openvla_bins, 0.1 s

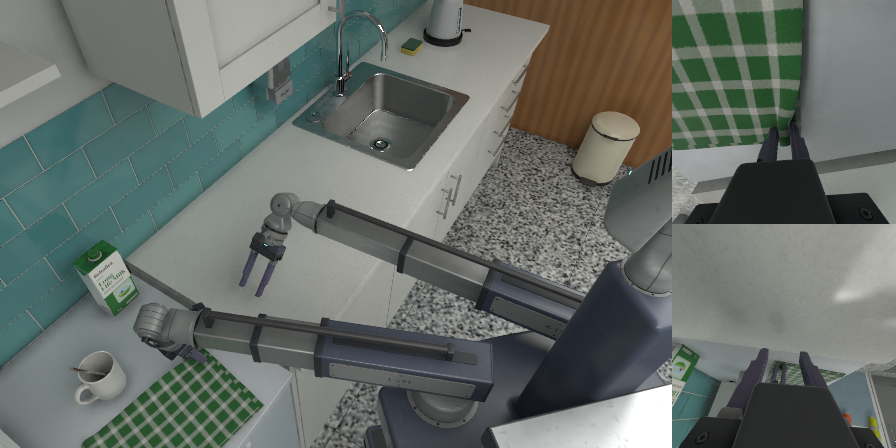R -221 165 1293, -40 89 22, 83 45 -33, 43. L -338 324 1215, 17 52 84, -75 -48 45, 15. Camera 1123, 0 -67 -74

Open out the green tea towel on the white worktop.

128 128 128 128 128 128 137 129 129 127 128 127 129 24
